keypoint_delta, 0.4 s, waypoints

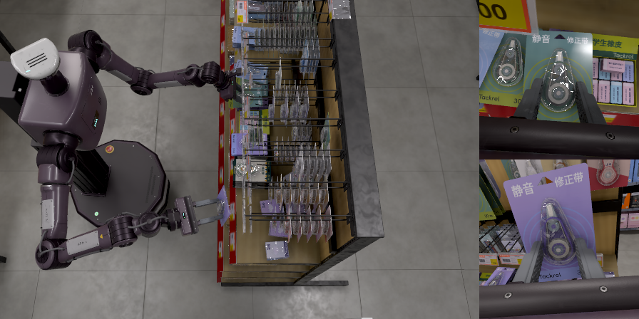R -48 1274 337, 94 18 28, 26 11 -96, 40. L 33 1545 891, 57 82 1, 2 -1 -100, 40. Base. Camera 2490, 2 93 37, 100 -2 0

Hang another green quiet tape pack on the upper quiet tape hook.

R498499500502501494498499506 L391470466521472475542473462 B500500500
